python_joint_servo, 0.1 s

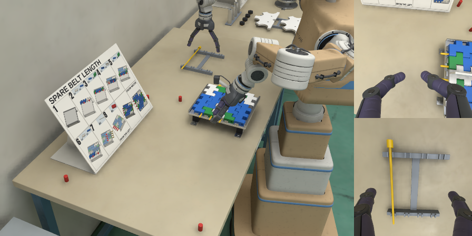R joints 109 31 -127 77 -66 21 -27, 465 -334 940, 0 0 -100, -95 30 0, 126, tips 0 -76 146, 0 74 147. L joints 121 53 -118 140 -67 -20 -105, 387 289 1004, 49 -7 -87, -13 -99 0, 28, tips 0 22 146, 0 -22 146. Torso joints 527. Base. Camera 384 1375 1830, 10 -78 -61, -99 -12 0
right.servo_j([1.904, 0.538, -2.211, 1.352, -1.159, 0.367, -0.467])
right.gripper.move(0.126)
right.move_thumb(0.000, -0.076, 0.146)
right.move_index(0.000, 0.074, 0.147)
left.servo_j([2.111, 0.925, -2.063, 2.444, -1.169, -0.357, -1.827])
left.gripper.move(0.028)
left.move_thumb(0.000, 0.022, 0.146)
left.move_index(0.000, -0.022, 0.146)
torso.move(0.527)
base.move(0.000, 0.000, 0.000)

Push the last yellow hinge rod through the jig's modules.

right.servo_j([1.898, 0.531, -2.216, 1.330, -1.155, 0.373, -0.478])
right.gripper.move(0.109)
right.move_thumb(0.000, -0.062, 0.146)
right.move_index(0.000, 0.062, 0.147)
left.servo_j([2.111, 0.925, -2.063, 2.444, -1.168, -0.357, -1.828])
left.move_thumb(0.000, 0.023, 0.146)
